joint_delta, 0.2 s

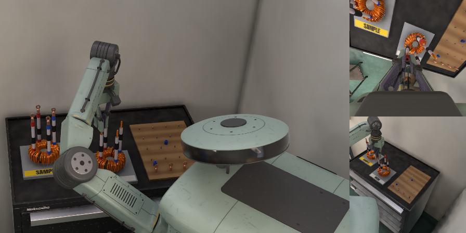R joints -34 120 63 88 -122 -114 -47, 642 -145 184, 0 0 -100, -36 -93 0, 9. Torso joints 619. Base. Camera -288 1022 1244, 41 -72 -56, -83 -56 10

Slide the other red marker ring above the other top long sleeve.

R496489503519506510493491 B500500500
